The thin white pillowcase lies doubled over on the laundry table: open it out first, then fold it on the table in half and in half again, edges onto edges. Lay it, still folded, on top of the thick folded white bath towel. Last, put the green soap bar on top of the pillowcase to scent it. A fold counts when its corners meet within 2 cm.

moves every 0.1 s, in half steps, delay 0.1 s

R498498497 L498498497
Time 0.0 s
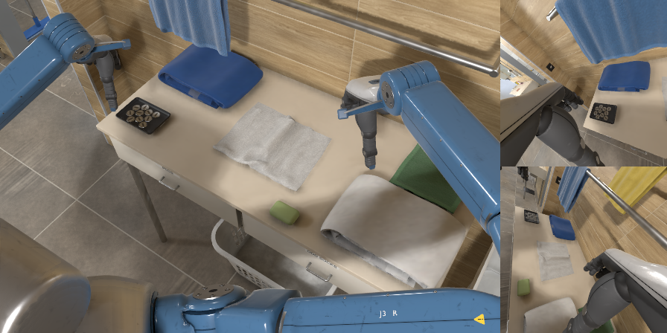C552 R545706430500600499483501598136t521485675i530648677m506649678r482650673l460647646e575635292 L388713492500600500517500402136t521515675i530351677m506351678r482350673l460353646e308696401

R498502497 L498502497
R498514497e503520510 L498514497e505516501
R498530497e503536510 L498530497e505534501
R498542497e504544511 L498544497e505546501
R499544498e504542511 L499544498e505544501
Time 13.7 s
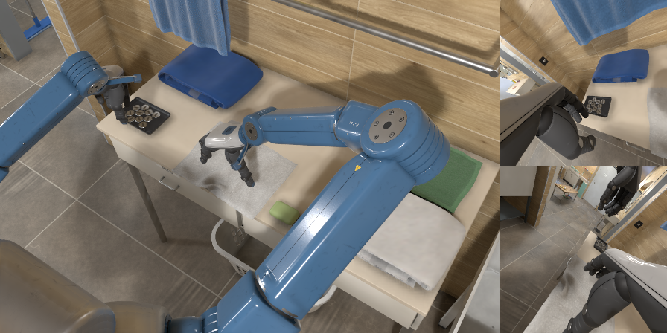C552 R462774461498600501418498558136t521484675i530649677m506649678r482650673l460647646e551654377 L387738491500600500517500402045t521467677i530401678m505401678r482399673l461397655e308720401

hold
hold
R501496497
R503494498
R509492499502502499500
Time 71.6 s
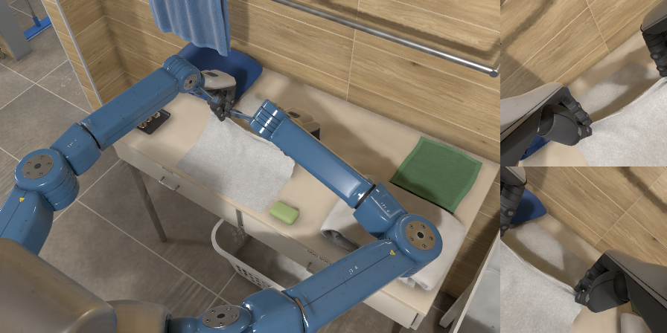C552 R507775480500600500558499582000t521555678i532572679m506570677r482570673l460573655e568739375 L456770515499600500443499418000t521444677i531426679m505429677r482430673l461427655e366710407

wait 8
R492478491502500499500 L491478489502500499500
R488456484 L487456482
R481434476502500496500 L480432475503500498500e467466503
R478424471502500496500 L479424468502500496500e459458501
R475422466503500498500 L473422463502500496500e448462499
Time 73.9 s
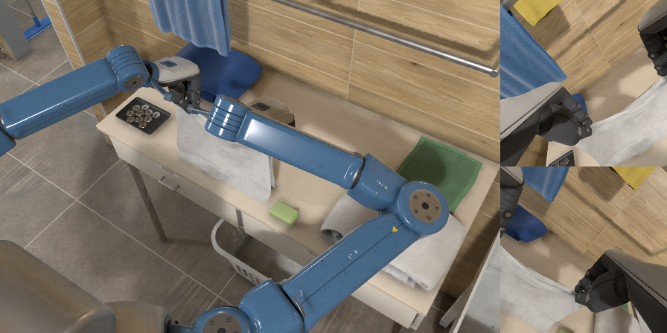C552 R489736454506599509558489581000t521555678i532572679m506570677r482570673l460573655e567712382 L436732487506599509443510418000t521444677i531426679m505429677r482430673l461427655e318686401

R467480452499500498500e498426497 L467482452500500500500e460496487
R465476446499500498500e496418498 L466482451501502497500e453492484
R461478442502500499500e490422499 L464484447501502497500
R460486445e486438504 L463488445501500497500
R465488453499500498500e484444508 L467490452
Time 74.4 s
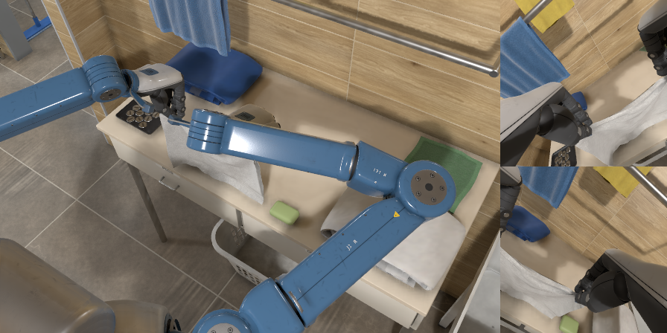C552 R480732441508599512558486581000t521555678i532572679m506570677r482570673l460573655e565693381 L427728474508599511443513419000t521444677i531426679m505429677r482430673l461427655e303684396

R472490461e484452508 L473490463500500500500
R484494477e491476505 L484494477
Re493492504
L501500497
hold
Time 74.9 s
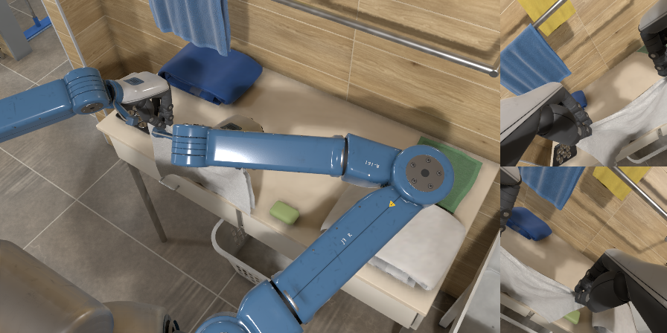C552 R475731435508599511558486581000t521555678i532572679m506570677r482570673l460573655e563687382 L423727468508599512444514419000t521444677i531426679m505429677r482430673l461427655e298683393

hold
hold
hold
R497498495
hold
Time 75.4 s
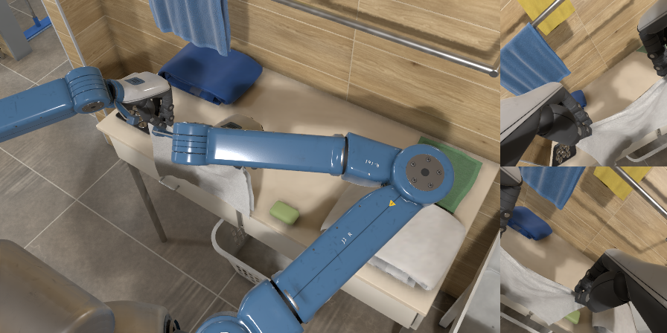C552 R475731435508599511557486581000t521555678i532572679m506570677r482570673l460573655e563686382 L423727468508599511444514419000t521444677i531426679m505429677r482430673l461427655e298683393

hold
hold
hold
R498496497502500499500
hold
hold
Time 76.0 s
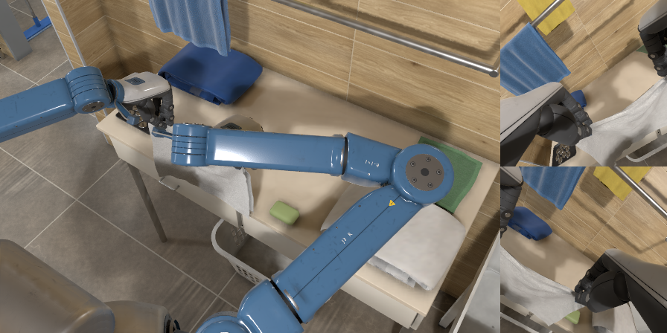C552 R475731435509599511557486581000t521555678i532572679m506570677r482570673l460573655e563686382 L423727468508599511443514419000t521444677i531426679m505429677r482430673l461427655e298683393

hold
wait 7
R498516501e502500499 L499514505
R501534506498500501500e509500492 L501534513498500501500
R510542517e513512490 L507546524
R519540528498500504500e517522485 L514546531498500501500
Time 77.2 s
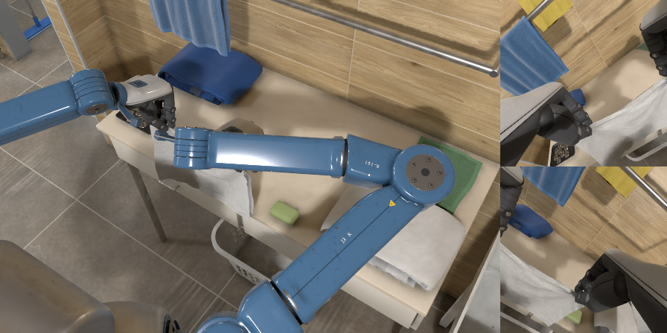C552 R476737437508599510557487581000t521555678i532572679m506570677r482570673l460573655e564687381 L424733471507599510443512419000t521444677i531426679m505429677r482430673l461427655e300687395

R527532537 L523540538498500501500
R532524542499500503500 L529530541498500501500
R532522542 L533524543
R530524543501500502500 L531524544501500502500
R527526542501500502500 L530526543501500502500
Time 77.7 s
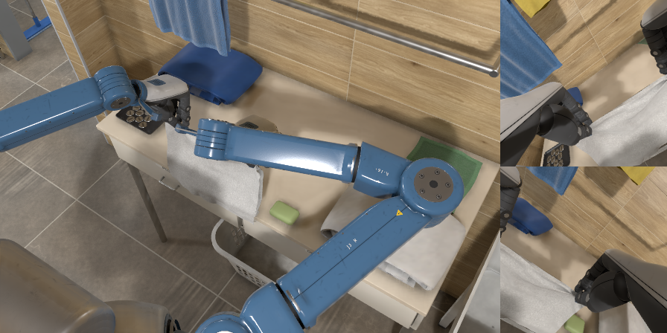C552 R484746449506600508557490581000t521555678i532572679m506570677r482570673l460573655e569693376 L432743484505600507443509418000t521444677i531426679m505429677r482430673l461427655e313692401

R529528541499500503500 L529530541500500500500
R528532539 L529534541500500500500
R528534539501500502500 L529534541e560522518
R528534539501500502500 L530534538501500502500
R527534537501500502500 L527536537
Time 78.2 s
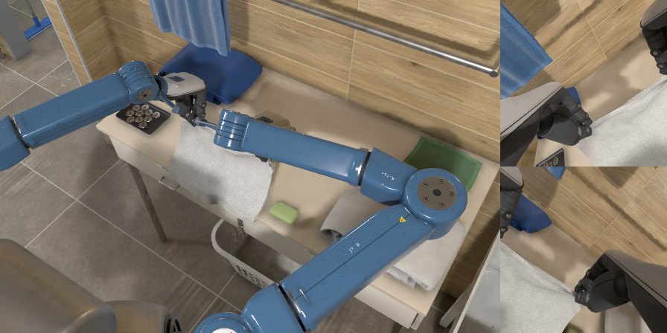C552 R492755460504600505557493582000t521555678i532572679m506570677r482570673l460573655e571698374 L440753496504600504442506419000t521444677i531426679m505429677r482430673l461427655e328698406

R526538536501500502500 L526538536500500500500
R525540534501500502500 L524540537
R522542533501500502500 L525544534501498502500
R521542532499500503500 L524544532501498502500
R521542532 L523544531
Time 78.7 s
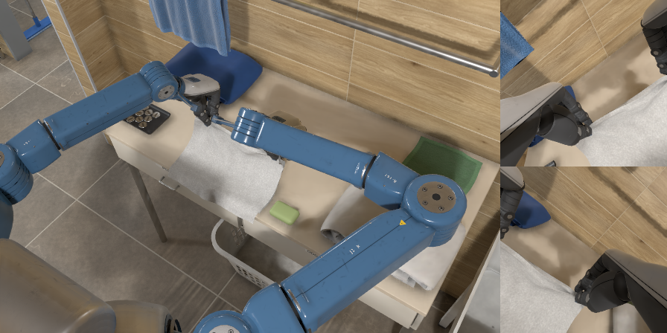C552 R499768470502600503557496582000t521555678i532572679m506570677r482570673l460573655e572703374 L448765506502600502442503418000t521444677i531426679m505429677r482430673l461427655e344707408

R521542532501500502500 L523546531501500502500
R520544530 L522548529e574530500
R519546528501500502500 L521548527500500500500
R518548526 L518548526
R518546526500500500500 L520548525501500502500
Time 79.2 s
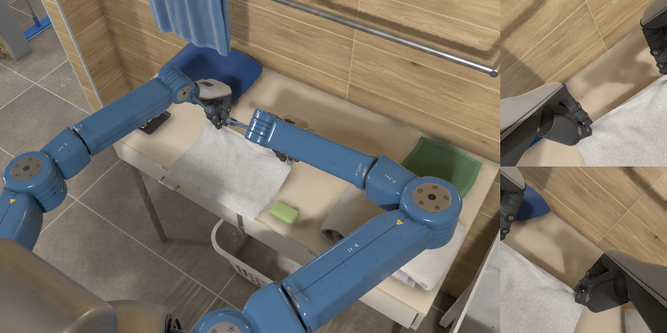C552 R505781479501600501557498582000t521555678i532572679m506570677r482570673l460573655e571707375 L454779515501600499442500419000t521444677i531426679m505429677r482430673l461427655e361715407

R516536523498500501500 L517538525
R514522520 L515526517503498501500
R508508509 L506510506
R500498500e498494504 L501500497
Re498492504
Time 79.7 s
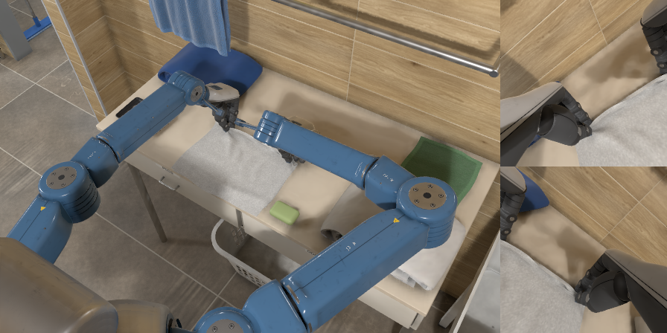C552 R509788483500600500557500582000t521555678i532572679m506570677r482570673l460573655e571708377 L457787520500600499442499418000t521444677i531426679m505429677r482430673l461427655e376719404

hold
hold
hold
hold
R500496500
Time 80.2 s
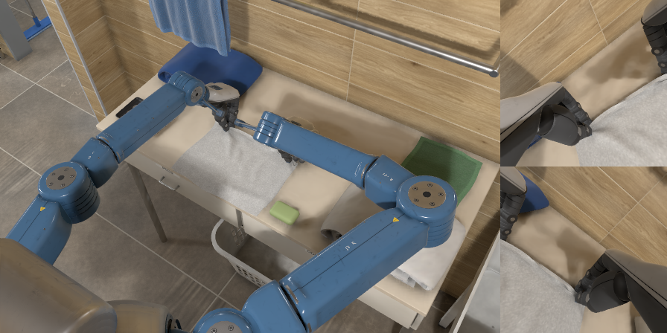C552 R509787483500600500557499582000t521555678i532572679m506570677r482570673l460573655e571707377 L457787520500600500442500418000t521444677i531426679m505429677r482430673l461427655e376720404

hold
hold
R499498498 L498496492
hold
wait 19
R502496503487500510500
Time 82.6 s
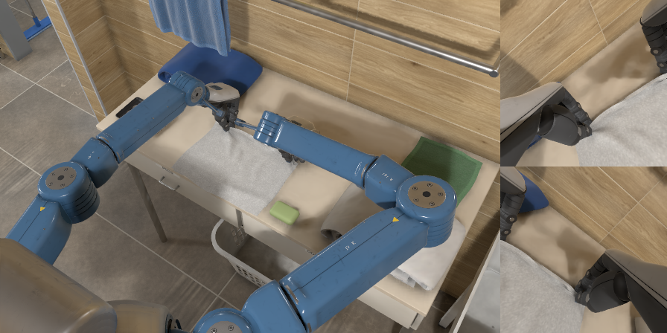C552 R509788484501600500557499582000t521555678i532572679m506570677r482570673l460573655e570707377 L457786520500600500442500418000t521444677i531426679m505429677r482430673l461427655e376720404

R508494509475500520500
R509492511469500523500 L496496493
R507494512470500520500
R507494512470500520500
R506494510475500520500
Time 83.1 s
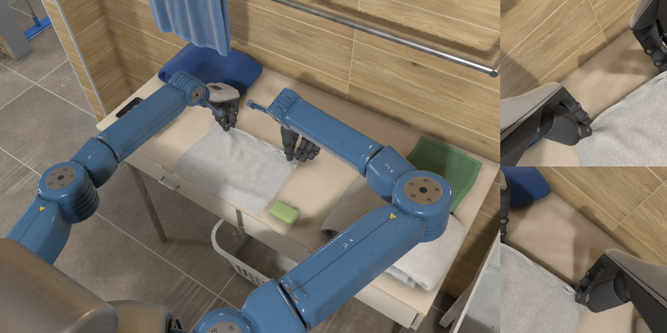C552 R510787485483596476555529578000t521555678i532572679m506570677r482570673l460573655e567706381 L457786520500600500442500418000t521444677i531426679m505429677r482430673l461427655e376720405

R503494505484502512500
hold
R498496497502500499500
R498496497
hold
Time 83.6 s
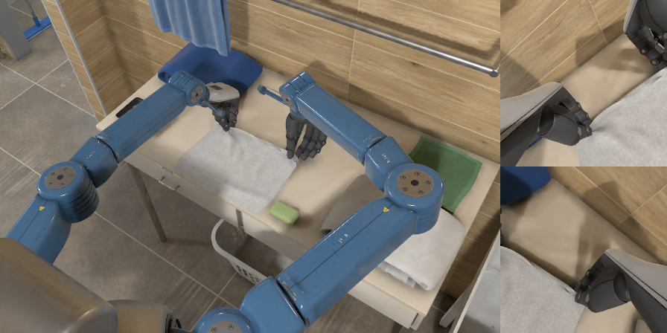C552 R511787486476591467553541575000t521555678i532572679m506570677r482570673l460573655e566706383 L457786520500600500442500418000t521444677i531426679m505429677r482430673l461427655e375719405

Rt503533487i496483493m501495497r500501500l500501500 Lt502478492i498514495m501503498
Rt502518493i498498499m500504500r499509501l499508501 Lt502490496i499502499m500494500r500492501l499492501
R498496497502498499500t501494498i499513501m500517501r500521501l499519501 Lt501510499i499486500m500483501r500477502l498479501
R499496498t501480499i500524500m500523501r500527500l500522501 Lt501520499i499482499m500478501r500473500l501477500
R500494500t501474500i499525498m500519500l501515500 Lt501525500i500476499m500484500r501481499l501483499
